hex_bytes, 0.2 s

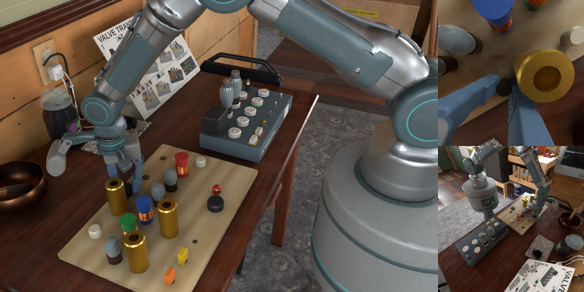R -243 660 710, 0 100 0, -96 0 -28, 25. Camera 696, 0 59 80, 100 0 0

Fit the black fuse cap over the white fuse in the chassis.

80080777C800800800FFF
